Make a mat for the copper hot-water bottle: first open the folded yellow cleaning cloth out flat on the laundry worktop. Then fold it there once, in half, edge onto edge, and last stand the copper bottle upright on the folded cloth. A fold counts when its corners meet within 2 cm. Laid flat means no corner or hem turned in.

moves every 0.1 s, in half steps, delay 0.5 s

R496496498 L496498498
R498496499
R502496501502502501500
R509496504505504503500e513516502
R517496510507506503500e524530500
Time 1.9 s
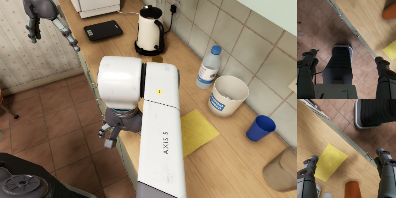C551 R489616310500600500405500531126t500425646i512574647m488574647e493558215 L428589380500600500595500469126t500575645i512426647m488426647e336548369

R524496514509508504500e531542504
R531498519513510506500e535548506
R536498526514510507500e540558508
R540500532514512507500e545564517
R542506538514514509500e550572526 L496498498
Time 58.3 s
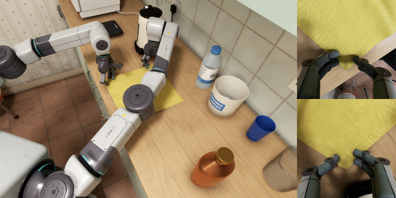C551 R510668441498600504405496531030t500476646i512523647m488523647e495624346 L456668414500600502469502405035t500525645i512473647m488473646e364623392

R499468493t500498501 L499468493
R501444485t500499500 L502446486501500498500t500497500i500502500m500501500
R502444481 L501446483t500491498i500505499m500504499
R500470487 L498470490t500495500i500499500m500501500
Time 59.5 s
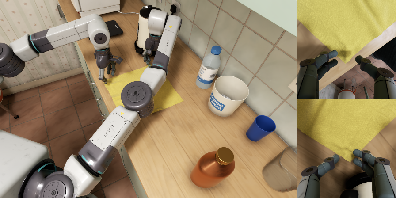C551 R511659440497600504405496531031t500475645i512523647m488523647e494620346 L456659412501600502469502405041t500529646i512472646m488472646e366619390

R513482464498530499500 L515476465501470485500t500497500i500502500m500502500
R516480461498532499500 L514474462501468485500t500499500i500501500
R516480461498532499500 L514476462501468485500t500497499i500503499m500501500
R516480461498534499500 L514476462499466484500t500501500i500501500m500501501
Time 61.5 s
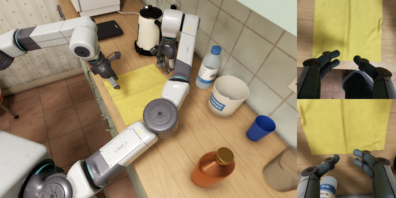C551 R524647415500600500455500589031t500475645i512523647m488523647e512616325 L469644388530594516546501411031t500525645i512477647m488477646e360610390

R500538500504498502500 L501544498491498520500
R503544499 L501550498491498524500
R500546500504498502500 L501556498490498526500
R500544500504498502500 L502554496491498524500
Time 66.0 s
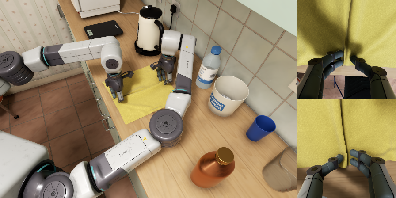C551 R525668416498600502453498588012t500485645i512514647m488513647e516625322 L470668387500600501547501412014t500516646i512486647m488485647e376622383

Rt500500499i500493499m500494499 Lt500494500i500506500m500505500
Rt500505498i500495498m500496498 Lt500498499m500506499
Rt500509497i500494497m500494497 Li500502499m500507499
R499504497t500513495i500492496m500493496 L496504498t500492497i500506497m500505498
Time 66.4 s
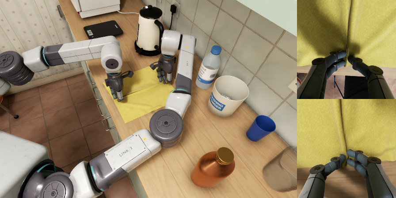C551 R525668416498600502453497588000t500490646i512508647m488507647e516625322 L470668387500600501547501412000t500510646i512493647m488491647e376622383

Rm500492496 L497504496500500500500t500488496i500508497m500506497
Lt500486494i500510496m500508496
L496502498m500508496
hold
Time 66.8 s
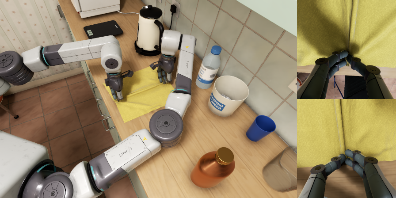C551 R525668416498600502453497588000t500490646i512504647m488504647e516625322 L470668388500600501547501412000t500509647i512496648m488494648e376622383

hold
L498504499
hold
hold
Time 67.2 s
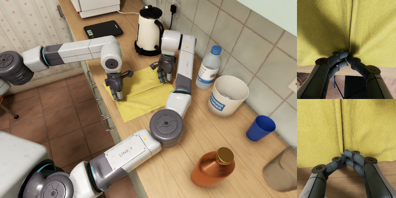C551 R525668416498600502453497588000t500492646i512502646m488505647e516625322 L470668387500600501547501412000t500508647i512496648m488495647e376622383

R499506497
hold
R498504499
hold
L496504500
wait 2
R499496497498500499500 L496496498
R499486497 L498484499501500498500
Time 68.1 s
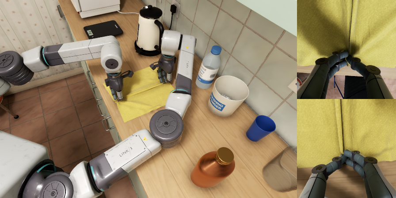C551 R525668416498600502453497588000t500492646i512502646m488505647e516625322 L470668387500600501547501412000t500508647i512496648m488495647e376622383

R499468497499500497500 L499468497503502495500
R496454494499500497500 L497456496504502491500
R495454493497500496500 L496456494505500489500
R496464494 L495464496503500490500
R497480496 L499480497
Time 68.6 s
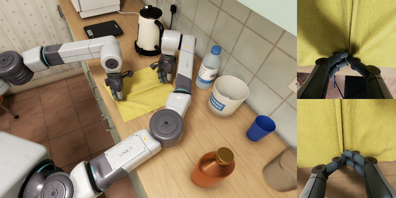C551 R525667416499600501453498588000t500492646i512502646m488505647e516625322 L470667388500600501547501412000t500508647i512496648m488495647e376621383

hold
hold
hold
hold
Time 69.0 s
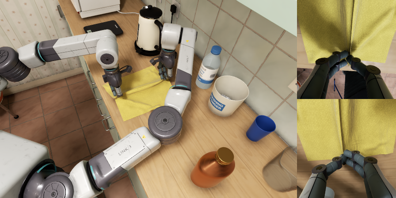C551 R525659415500600500453500588000t500492646i512502646m488505647e515621323 L470659387507600504546501411000t500508647i512496648m488495647e373617384

hold
hold
L496498498
R497494496 L496494498501500498500
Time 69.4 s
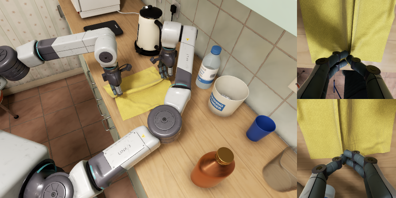C551 R525659415500600500453500588000t500492646i512502646m488505647e514621323 L471658387507600504546500411000t500508647i512496648m488495647e373617384

R499478493 L499478493503500495500
R502460486501500498500 L502460486503500488500
R506442478502500496500 L504444478503500484500
R509434471502500496500 L506434474505500480500
R511430468502500496500 L510432469505500480500
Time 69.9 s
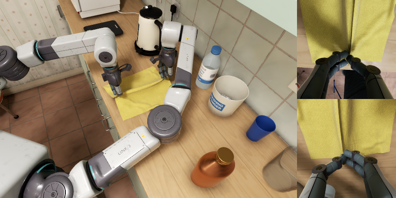C551 R525658415500600500453500588000t500492646i512502646m488505647e514621323 L470658387508600504546500411000t500508647i512496648m488495647e373617384

R513432464502502496500 L514434467504500482500
R515436460502502496500 L515438463503502484500
R517440459502502496500 L516440461503502484500
R514448462500502496500 L513448464504502487500
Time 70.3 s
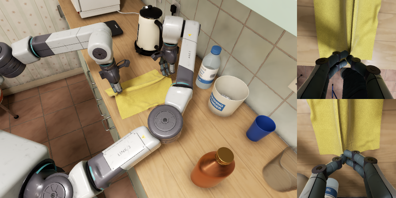C551 R527648411502600501453500588000t500492646i512502646m488505647e515617321 L472648384518598507546498411000t500508647i512496648m488495647e370612384

R511454468 L510454469503502488500
R508464475501500498500 L507466477502502492500
R506474483501500498500 L505476485501500494500
L502486492
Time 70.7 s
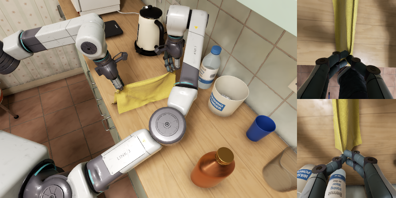C551 R530637405504600502454500589000t500492646i512502646m488505647e516614317 L475637377528595509545495411000t500508647i512496648m488495647e369608383

R497494496
hold
hold
hold
